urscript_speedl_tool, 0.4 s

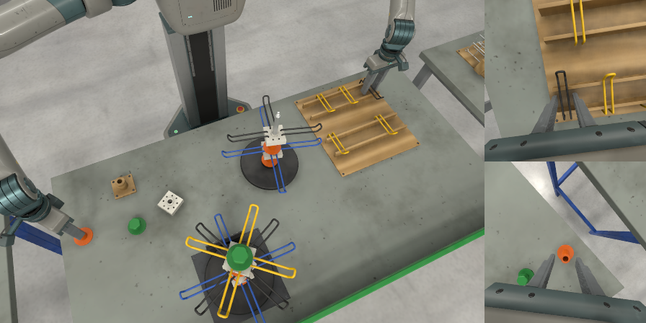R -474 867 247, 0 100 0, -88 0 47, 52. L 504 923 823, -1 100 0, -92 0 -40, 38. Base. Camera 944, 1 88 47, 100 -1 0

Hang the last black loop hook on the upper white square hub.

speedl(in_tool([0.000, 0.000, 0.000, 0.00, 0.00, 0.00]), a=5) # right
rq_move(151) # right
speedl(in_tool([-0.001, -0.002, -0.001, 0.02, -0.01, 0.00]), a=5) # left
rq_move(255) # left
set_base([0.000, 0.000, 0.000])
